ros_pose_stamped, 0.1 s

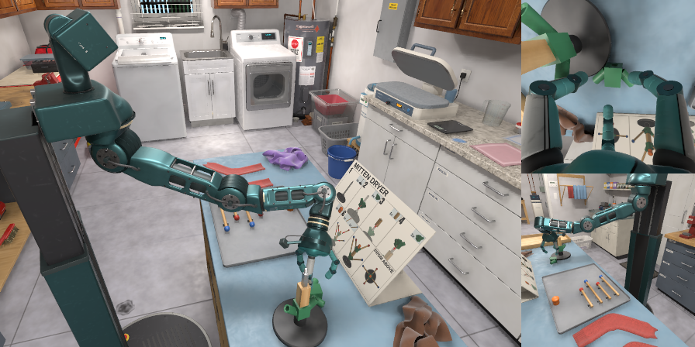R 480 -413 96, -7 -16 -98, 81 56 -15, 69, tips 0 -43 153, 37 21 153, -37 21 153. Base. Camera 7 -872 834, 45 73 -52, 85 -52 1
pose: {position: {x: 0.4797, y: -0.4130, z: 0.0957}, orientation: {x: 0.460, y: 0.884, z: -0.087, w: 0.005}}
gripper: {position: 0.0693}
thumb: {thumb_x: 0.0000, thumb_y: -0.0432, thumb_z: 0.1526}
index: {index_x: 0.0372, index_y: 0.0215, index_z: 0.1530}
middle: {middle_x: -0.0370, middle_y: 0.0213, middle_z: 0.1528}
base: {forward: 0.0000, left: 0.0000, turn_left: 0.000}

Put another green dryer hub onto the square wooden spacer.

pose: {position: {x: 0.4798, y: -0.4131, z: 0.0746}, orientation: {x: 0.460, y: 0.884, z: -0.087, w: 0.005}}
gripper: {position: 0.0700}
thumb: {thumb_x: 0.0000, thumb_y: -0.0438, thumb_z: 0.1525}
index: {index_x: 0.0376, index_y: 0.0214, index_z: 0.1531}
middle: {middle_x: -0.0373, middle_y: 0.0213, middle_z: 0.1529}
